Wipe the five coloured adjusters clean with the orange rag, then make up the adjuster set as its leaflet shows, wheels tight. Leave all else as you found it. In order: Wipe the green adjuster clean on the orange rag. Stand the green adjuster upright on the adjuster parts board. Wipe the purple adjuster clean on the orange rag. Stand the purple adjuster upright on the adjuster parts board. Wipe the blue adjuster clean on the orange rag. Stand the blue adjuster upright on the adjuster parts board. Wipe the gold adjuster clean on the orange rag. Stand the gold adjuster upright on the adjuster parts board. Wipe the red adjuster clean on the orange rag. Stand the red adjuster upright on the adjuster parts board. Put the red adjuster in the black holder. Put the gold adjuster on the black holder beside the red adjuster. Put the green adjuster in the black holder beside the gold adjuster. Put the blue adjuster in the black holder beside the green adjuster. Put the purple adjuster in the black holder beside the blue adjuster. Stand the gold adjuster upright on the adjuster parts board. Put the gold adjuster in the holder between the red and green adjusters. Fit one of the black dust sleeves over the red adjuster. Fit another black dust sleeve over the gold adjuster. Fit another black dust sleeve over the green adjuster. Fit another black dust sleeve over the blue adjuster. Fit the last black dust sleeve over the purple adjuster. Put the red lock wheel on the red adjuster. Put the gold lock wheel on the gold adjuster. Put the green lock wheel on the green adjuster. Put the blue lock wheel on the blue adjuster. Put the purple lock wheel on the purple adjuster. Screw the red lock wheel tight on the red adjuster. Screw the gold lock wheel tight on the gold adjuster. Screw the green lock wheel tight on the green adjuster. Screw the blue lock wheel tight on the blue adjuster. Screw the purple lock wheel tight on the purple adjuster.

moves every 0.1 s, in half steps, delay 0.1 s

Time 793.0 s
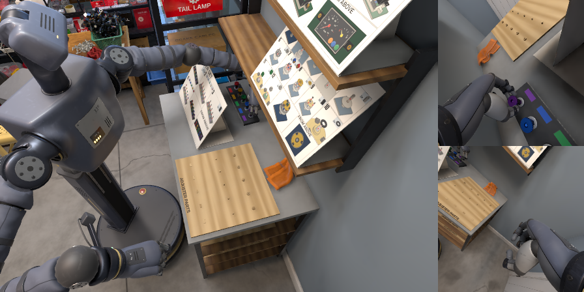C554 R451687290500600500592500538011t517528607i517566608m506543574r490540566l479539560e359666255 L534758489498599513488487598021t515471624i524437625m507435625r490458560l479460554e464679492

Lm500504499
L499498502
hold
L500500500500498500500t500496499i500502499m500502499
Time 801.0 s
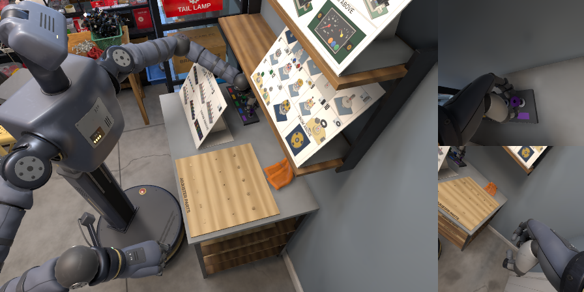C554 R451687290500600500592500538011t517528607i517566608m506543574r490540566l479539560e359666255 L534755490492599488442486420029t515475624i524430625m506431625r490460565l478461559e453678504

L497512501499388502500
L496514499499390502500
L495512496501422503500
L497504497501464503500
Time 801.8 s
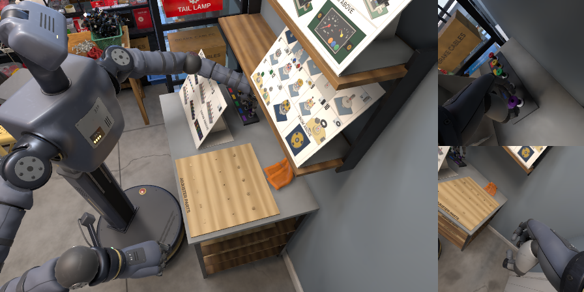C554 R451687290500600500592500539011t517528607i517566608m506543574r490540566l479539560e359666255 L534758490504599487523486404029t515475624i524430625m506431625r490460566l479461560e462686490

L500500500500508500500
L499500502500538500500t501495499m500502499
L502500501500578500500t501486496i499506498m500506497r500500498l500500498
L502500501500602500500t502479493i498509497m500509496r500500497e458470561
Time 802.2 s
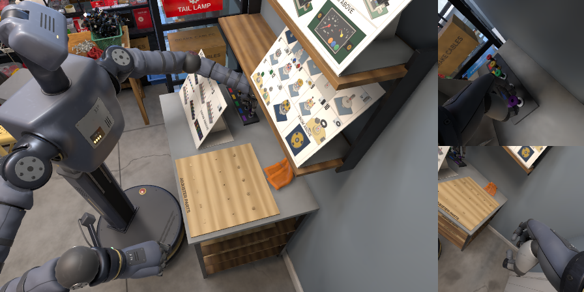C554 R451687290500600501592500538011t517528607i517566608m506543574r490540566l479539560e359666255 L534758490501599486504486401021t515471624i524435625m506435625r490460566l479461560e459684495

L503498499500608500500t501482494l501500497
L503498499498610499500i499509497m500509497r500500497
L503498497498610499500t501484495r500500497l501500498
L501498496500608500500l500500498
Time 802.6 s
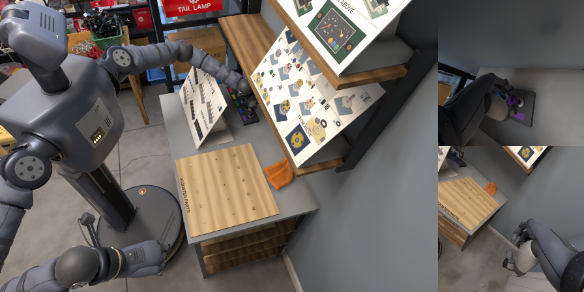C554 R451687290500600501592500539011t517528607i517566608m506543574r490540566l479539560e359666255 L534758490490599490432486428018t515469623i524436625m506435624r490460562l479460557e450677506

L501498496500604500500t501485495i498508498m500508497r500500497l500500498
L501500498498594499500t501486496i498507498l500500498e492472516
L501500498498582499500t501487496m499507498r500499497l500499498
L501498498498574499500t500488496i499507498m499506498l500499498
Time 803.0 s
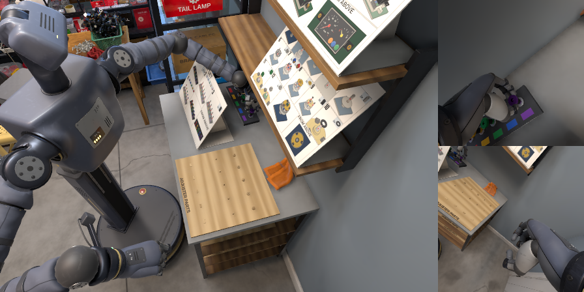C554 R451687290500600501592500539011t517528607i517566608m506543574r490540566l479539560e359666255 L534758489486599499401486491019t515469624i524435625m506436624r490460559l479460554e447672510

L501498498498570499500i499506498r500499498l500499498
L501498498498570499500t500489497l500499498
L501498498500572500500t500488497r499499499
L498498499500576500500
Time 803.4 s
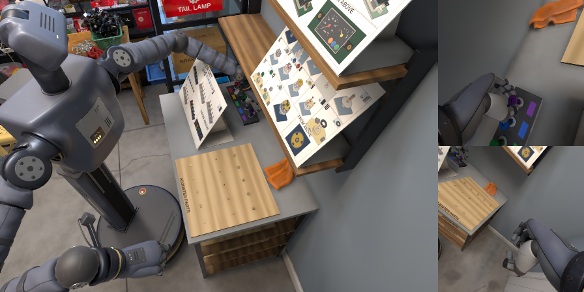C554 R451687290500600500592500538011t517528607i517566608m506543574r490540566l479539560e359666255 L534758489487599506410486541019t515469624i524435625m505436625r490459557l478459551e449675509

L499498497500584500500
L499500497500592500500r500498499
L497500497500598500500
L496500499500600500500
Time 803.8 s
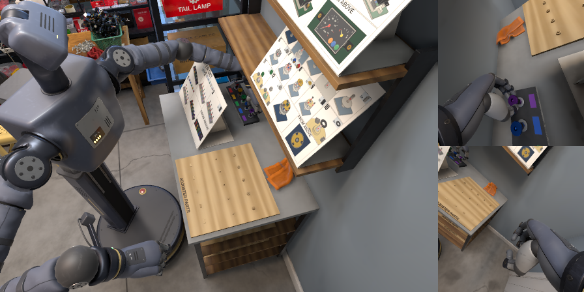C554 R451687290500600500592500538011t517528607i517566608m506543574r490540566l479539560e359666255 L534758489493599512452486586019t515469624i524436625m505436625r490457556l478458551e457681499

L498500499500570500500
L498500499500530500500
Lt500489497i499505499m501505498
hold
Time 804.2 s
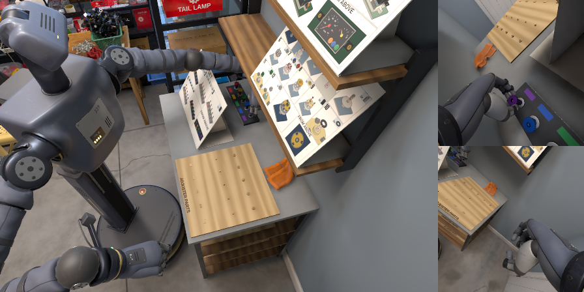C554 R451687290500600501592500538011t517528607i517566608m506543574r490540566l479539560e359666255 L534758489499599513489487599019t515469624i524436625m505436625r490457556l478458551e464682491

hold
hold
hold
L502500501
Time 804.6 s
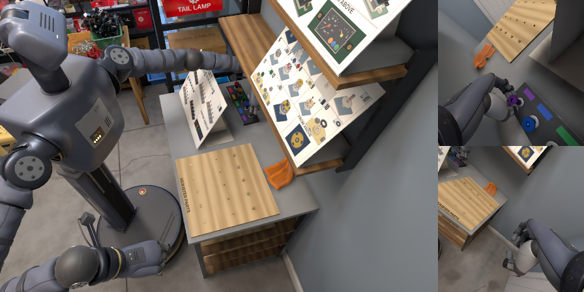C554 R451687290500600500592500539011t517528607i517566608m506543574r490540566l479539560e359666255 L534758489499599514489486599019t514469624i524435625m506435625r490457556l478458551e464682491

Lt501490498
hold
Lt501490497i499505499
Lt500491497i499504499m500505499
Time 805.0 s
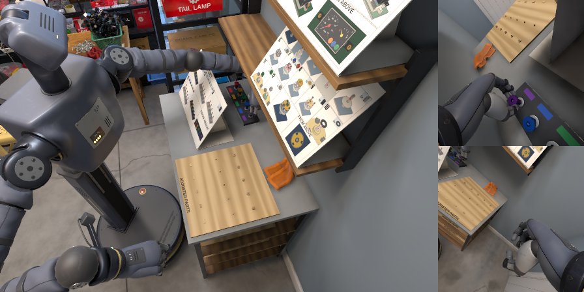C554 R451687290500600500592500538011t517528607i517566608m506543574r490540566l479539560e359666255 L534758489499599514489486598019t515470624i524436625m506435625r490457556l478458551e464682490

L500500500500498500500t500494498i500503499m500503499
L500500500500494500500t500499500i500501500m500501500
L502500501500474500500t500501501i500499500m500499500
L503494503500438500500t500502500i500497500m500497500e451488563
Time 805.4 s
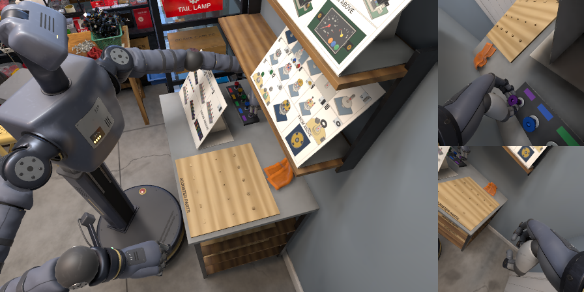C554 R451687290500600501592500538011t517528607i517566608m506543574r490540566l479539560e359666255 L534758489498599514485486598021t514471624i524435625m506435625r490457556l478458551e462682493

L501488503500412500500t500503500i500496500m500496500
L499488502500404500500
L500490500498408499500t500503500i500499500m500499500r500501501l500501501
L501494498499416497500r500500503l501502503
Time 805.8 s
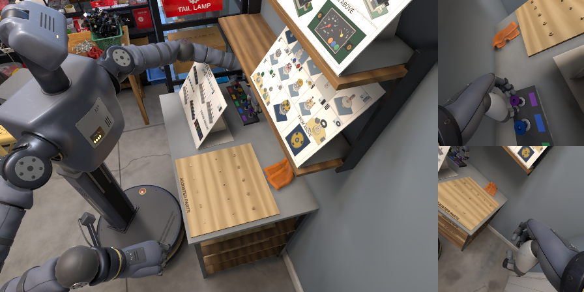C554 R451687290500600500592500539011t517528607i517566608m506543574r490540566l479539560e359666255 L534756490490599511431485571028t514474624i524431625m506431625r490457556l478459551e450676507

L503498499501424498500r500501504l501502505
L502498501500426500500t501501500r500502507l500501503
L501498503498428499500i500499500l500500502
L499500502498426499500r500500503l500500502
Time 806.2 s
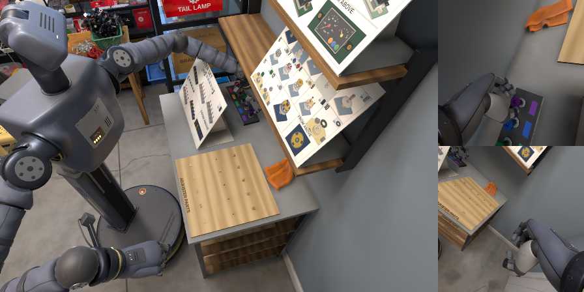C554 R451687290500600501592500538011t517528607i517566608m506543574r490540566l479539560e359666255 L535755489486599504404486524029t515475624i524431625m506431625r490459562l478461555e447672511

L499500502500422500500r500500502
L499500502500412500500r500500502e505520491
L501500503500402500500l500500502
L499502502500394500500r500501501
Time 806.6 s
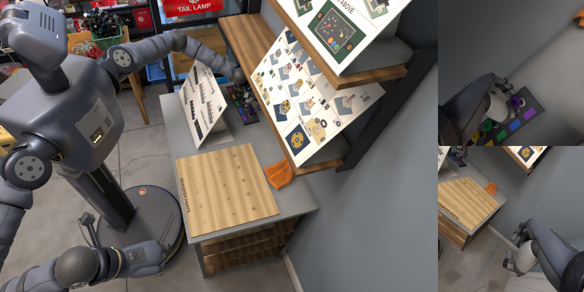C554 R451687290500600500592500538011t517528607i517566608m506543574r490540566l479539560e359666255 L534755489487599495407486466030t515476624i524430625m506431625r490459565l478461557e448675509

L499498502500390500500
L497502501502390501500l501500501
L497508501501390503500
L497512501499390502500
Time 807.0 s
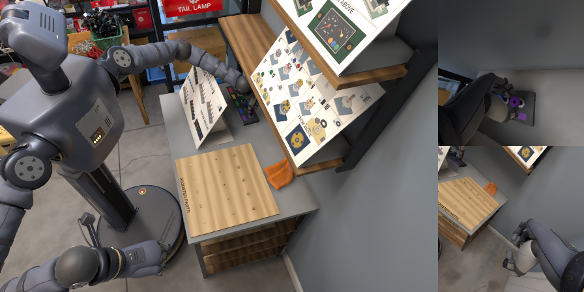C554 R451687290500600500592500538011t517528607i517566608m506543574r490540566l479539560e359666255 L535756490495599487459486410030t515476624i524430625m506431625r490460566l479461559e455683500

L496514500499390502500
L496510499501420503500
L497506497501464503500
hold
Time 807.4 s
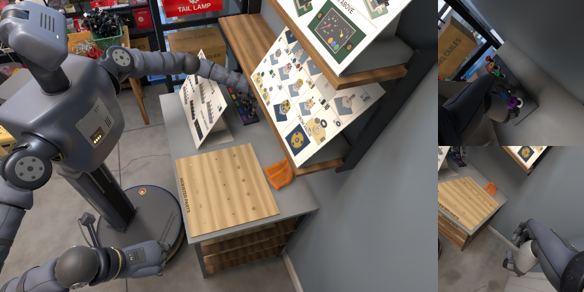C554 R451687290500600500592500538011t517528607i517566608m506543574r490540566l479539560e359666255 L535758490503599487522486404030t515476624i524430625m506431625r490460566l479461559e462688489

hold
hold
hold
hold
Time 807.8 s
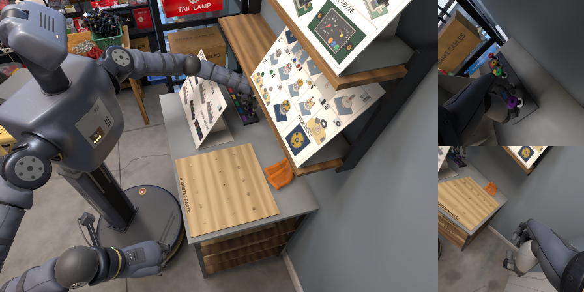C554 R451687290500600500592500539011t517528607i517566608m506543574r490540566l479539560e359666255 L534758490503599487523486404030t515476624i524430625m506431625r490460566l479461559e462688489

hold
Le505486504
Le508476507
Le508476507
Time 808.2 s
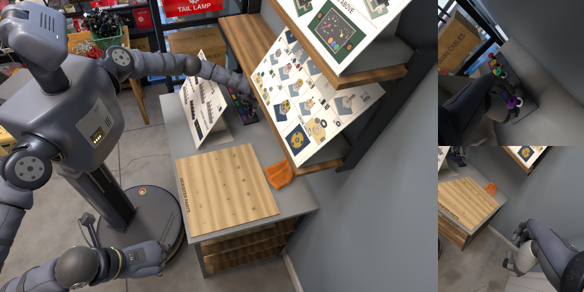C554 R451687290500600501592500539011t517528607i517566608m506543574r490540566l479539560e359666255 L534758490503599487523486404030t515476624i524430625m506431625r490460566l479461559e463685490

hold
Le501488503
hold
hold
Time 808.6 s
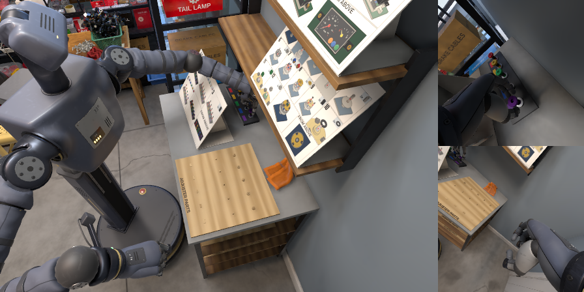C554 R451687290500600501592500538011t517528607i517566608m506543574r490540566l479539560e359666255 L534758490503599487523486404030t515476624i524430625m506431625r490460566l479461559e464683490

hold
hold
L500500500500504500500t500495500i500504500m500504500
L500500500500514500500
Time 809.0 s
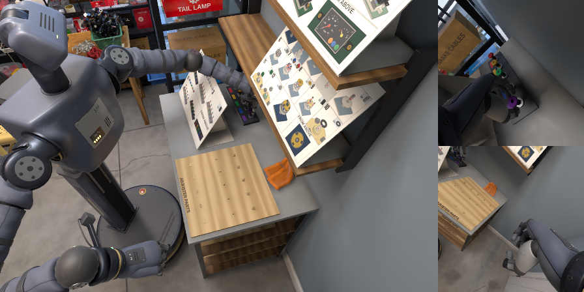C554 R451687290500600501592500539011t517528607i517566608m506543574r490540566l479539560e359666255 L534758490503599487523486404029t515475624i524431625m506431625r490460566l479461559e464683490

L502500501500550500500i500504500m500504500
L502500501500588500500t500496499i499501500m500502499
L502498501500608500500t501485495i499506498m499507497r500499498l500500498
L501498498498610499500t502476492i498510497m499511496r500500497
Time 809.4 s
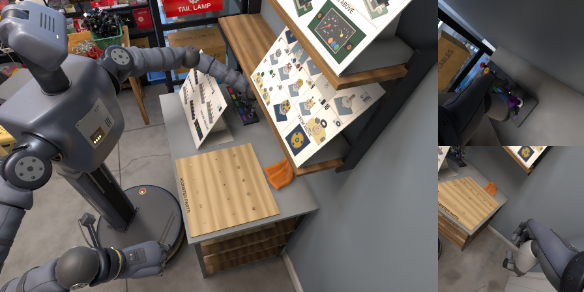C554 R451687290500600501592500539011t517528607i517566608m506543574r490540566l479539560e359666255 L535758490497599487479486403022t516471624i524435625m506434625r490460566l479461559e457680499

L501498498498610499500t501479493i499509497r500500497l501500497
L501498496500610500500m500512496r500500497e465464543
L501500496500608500500t500483494i499508498r500500497l501499498
L501500496498602499500t500486496i499506499m500511496r500500497l500500498
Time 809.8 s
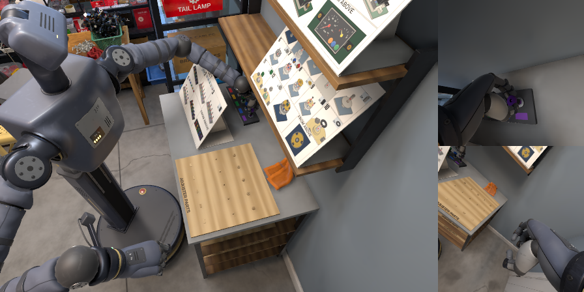C554 R451687290500600501592500539011t517528607i517566608m506543574r490540566l479539560e359666255 L534758489487599493415486449017t516468623i524437624m506434625r490460562l479461556e450673508

L501500498498590499500t499488496i499505499m500509497r500500497l500500498
L500498500498578499500t499490497i499503499m500507497l500500498e495486507
L500498500498572499500t499492497r500499497l500499498
L501498498498568499500t498493498i499502499m501506498l500499498
